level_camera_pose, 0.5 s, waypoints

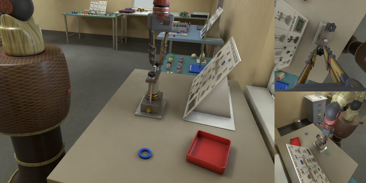R 90 262 826, -1 100 0, -98 0 -21, 27. Base. Camera 1263, 1 44 90, 100 -3 0
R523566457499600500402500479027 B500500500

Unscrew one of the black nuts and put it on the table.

R529564463500600500402500517017
